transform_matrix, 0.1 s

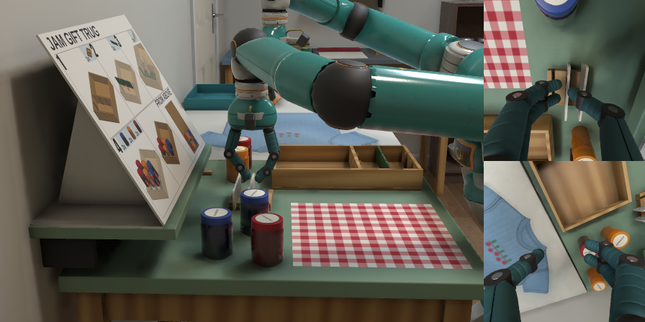R 523 -254 177, 0 0 -100, 38 93 0, 58, tips 0 -38 145, 12 37 146, -12 37 146. L 559 30 71, -1 0 -100, 100 -6 -1, 8, tips 0 13 145, 12 -12 146, -12 -12 146. Base. Camera 508 1115 427, 6 -95 -29, -100 -6 -1
right matrix: -0.927 0.376 0.002 0.523 0.376 0.927 -0.004 -0.254 -0.003 -0.003 -1.000 0.177; gripper: 0.058; thumb: 0.000 -0.038 0.145; index: 0.012 0.037 0.146; middle: -0.012 0.037 0.146
left matrix: 0.058 0.998 -0.007 0.559 0.998 -0.058 0.000 0.030 0.000 -0.007 -1.000 0.071; gripper: 0.008; thumb: 0.000 0.013 0.145; index: 0.012 -0.012 0.146; middle: -0.012 -0.012 0.146
base: 0.000 0.000 0.000

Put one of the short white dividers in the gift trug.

left matrix: 0.057 0.998 -0.002 0.564 0.998 -0.057 0.003 0.033 0.002 -0.002 -1.000 0.071
